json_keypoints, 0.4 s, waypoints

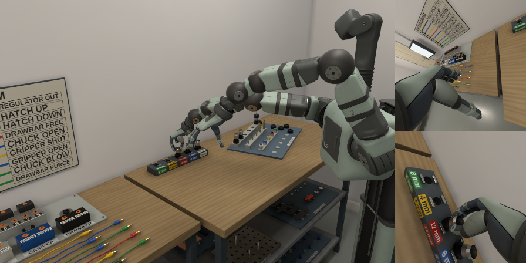R 703 -417 933, -1 0 -100, 91 -41 -1, 18, tips 12 23 105, 20 52 105, 4 55 105, -8 36 47. L 570 72 1155, 0 0 -100, -100 0 0, 81, tips 13 10 103, 18 -89 104, 3 -89 105, -11 -90 102. Base. Camera 594 1081 1579, 1 -94 -35, -100 0 -3
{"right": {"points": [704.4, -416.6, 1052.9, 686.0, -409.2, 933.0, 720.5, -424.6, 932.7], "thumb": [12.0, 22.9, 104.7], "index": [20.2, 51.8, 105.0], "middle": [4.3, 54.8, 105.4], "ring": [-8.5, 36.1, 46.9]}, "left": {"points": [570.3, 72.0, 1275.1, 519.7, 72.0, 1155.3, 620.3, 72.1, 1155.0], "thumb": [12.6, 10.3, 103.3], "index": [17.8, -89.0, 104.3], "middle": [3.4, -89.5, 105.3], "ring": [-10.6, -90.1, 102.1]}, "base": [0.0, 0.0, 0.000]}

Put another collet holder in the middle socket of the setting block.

{"right": {"points": [703.6, -416.9, 1051.7, 683.0, -408.0, 931.8, 722.9, -426.1, 931.6], "thumb": [12.0, 19.2, 104.7], "index": [20.3, 56.5, 105.1], "middle": [4.3, 59.1, 105.5], "ring": [-8.4, 35.8, 47.3]}, "left": {"points": [570.4, 72.1, 1275.2, 519.9, 72.0, 1155.2, 620.5, 72.0, 1155.1]}}
